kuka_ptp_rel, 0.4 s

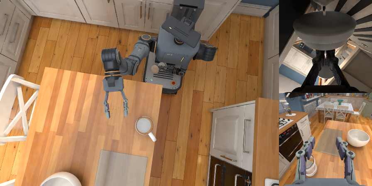R joints 120 12 51 23 -99 -9, 594 -270 1336, 93 24 -26, 25 -97 0, 58. L joints -41 -7 75 68 -81 73, 27 -56 334, -14 -96 -24, 80 3 -60, 4. Torso joints 390. Camera 625 -173 2062, -17 -3 -98, -16 99 0

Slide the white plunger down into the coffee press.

L: PTP_REL {A1 -0.70, A2 0.20, A3 2.26, A4 -0.03, A5 -0.70, A6 1.42}
L: GRIP(0.0)
